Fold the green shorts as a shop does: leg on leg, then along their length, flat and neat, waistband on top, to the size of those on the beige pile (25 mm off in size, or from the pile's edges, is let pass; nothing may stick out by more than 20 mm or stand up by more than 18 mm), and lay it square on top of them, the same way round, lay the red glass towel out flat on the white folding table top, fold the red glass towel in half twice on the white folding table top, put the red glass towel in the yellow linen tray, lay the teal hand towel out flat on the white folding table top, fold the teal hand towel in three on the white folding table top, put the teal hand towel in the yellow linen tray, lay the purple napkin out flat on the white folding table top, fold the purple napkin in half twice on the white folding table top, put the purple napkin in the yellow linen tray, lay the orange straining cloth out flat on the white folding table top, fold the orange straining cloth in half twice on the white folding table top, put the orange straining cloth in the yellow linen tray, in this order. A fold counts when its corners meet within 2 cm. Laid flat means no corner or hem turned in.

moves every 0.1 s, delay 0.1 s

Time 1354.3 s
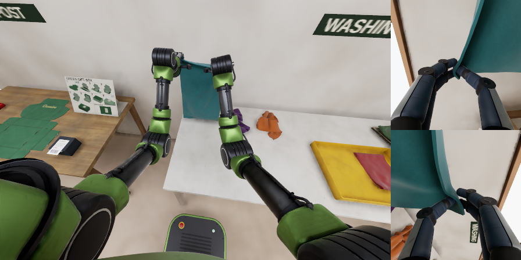C552 R537590435523512597502401511000t500494646i512510648m488508647e539618316 L479586443518512598497599488000t500507646i512494648m488496647e459622329 E508552

hold
hold
hold
hold
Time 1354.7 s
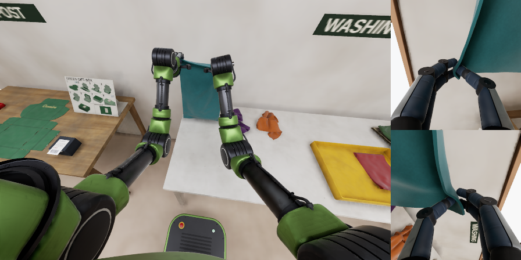C552 R537590435523512597502401511000t500494646i512510648m488508647e539618316 L479586443518512598497599488000t500507646i512494648m488496647e459622329 E508552

hold
hold
hold
hold
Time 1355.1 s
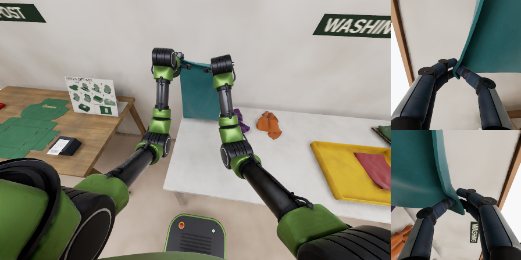C552 R537589435523512597502401511000t500494646i512510648m488508647e539618316 L479586443518512598497599488000t500507646i512494648m488496647e459622329 E508552

hold
hold
hold
hold
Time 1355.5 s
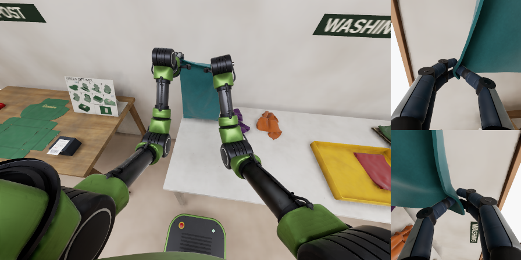C552 R537590435523512597502401511000t500494646i512510648m488508647e539618316 L479586443518512598497599488000t500507646i512494648m488496647e459622329 E508552

R501499497 L501499497
R500499495 L500499495
R500499493 L500500492
R499499491 L500500490499500499500
R499500490500501501500 L500500490
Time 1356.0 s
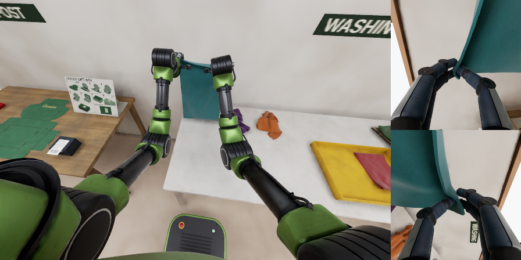C552 R537590434523511597502401511000t500494646i512510648m488508647e539619315 L479586442518512598497599488000t500507646i512494648m488496647e459622328 E508552

R499500490 L499498490
R499500490 L499499490
R499500490500500500500 L499499489
R499499489 L499499489
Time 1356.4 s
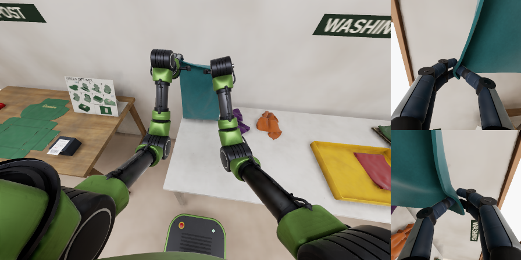C552 R536590431524512596503401511000t500494646i512510648m488508647e539620314 L478586439518513598498599487000t500507646i512494648m488496647e459624327 E508552

R499499489 L499499489
R499499490 L499499489
R499499490 L500499490
R500499492 L500499491
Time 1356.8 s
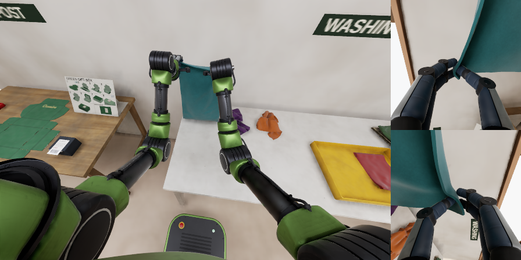C552 R536590428523512596503401511000t500494646i512510648m488508647e539622312 L478586435518513598498599487000t500507646i512494648m488496647e459626326 E508552

R500499493 L500499493
hold
hold
hold
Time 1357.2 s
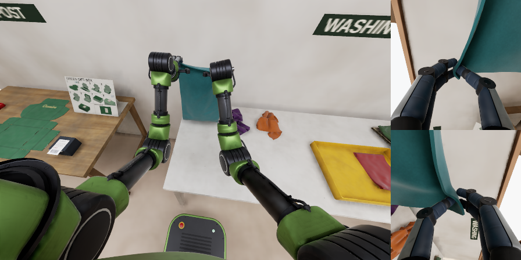C552 R535590426523512596503401511000t500494646i512510648m488508647e539623312 L478586433518513598498599487000t500507646i512494648m488496647e459627325 E508552

hold
hold
R501499498
hold
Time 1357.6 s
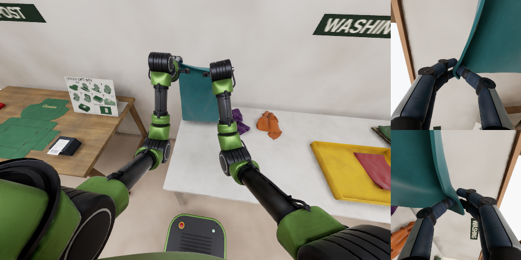C552 R535590426523512596503401512000t500494646i512510648m488508647e539623311 L477586433518513598498599487000t500507646i512494648m488496647e459627325 E508552

hold
hold
hold
hold
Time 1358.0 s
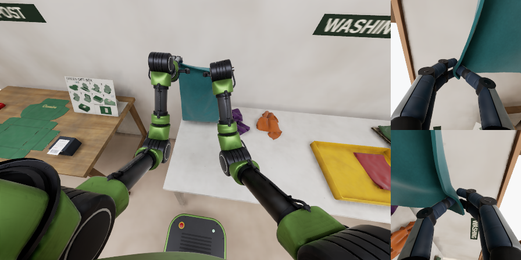C552 R535590426523512596503401511000t500494646i512510648m488508647e539624311 L477586433518513598498599487000t500507646i512494648m488496647e459627325 E508552

hold
R500500495 L500500495
R500501492 L500500491
R499502487499500500500 L499502487500500501500
R499503483 L499502484
R499504481499500501500 L499503482
